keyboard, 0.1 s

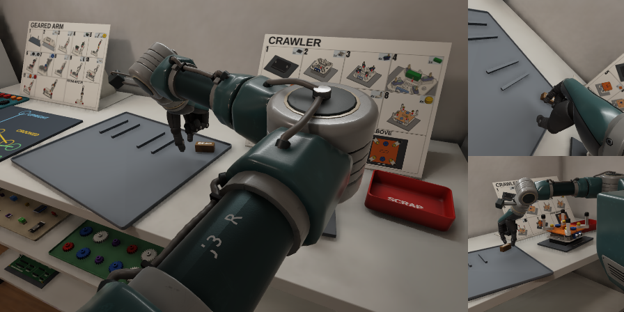R -119 318 584, 0 100 0, 27 0 96, 17, tips 15 24 124, 15 70 125, 6 43 74, -10 40 66, -21 39 59. Camera 377, -1 53 85, 100 1 0

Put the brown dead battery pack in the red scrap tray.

> d8 r1 w11 q2 x1
